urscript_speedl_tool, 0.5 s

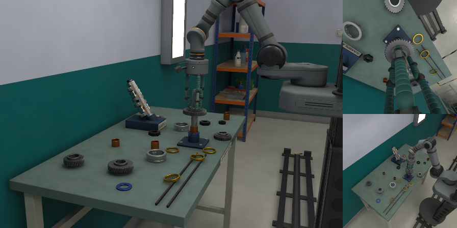R 110 336 1464, 0 100 0, 94 0 -34, 45. Base. Camera 516, 1 25 97, 100 -2 0

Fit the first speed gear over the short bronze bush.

speedl(in_tool([0.000, 0.001, 0.108, 0.00, 0.00, 0.00]), a=5)
rq_move(182)
set_base([0.000, 0.000, 0.000])
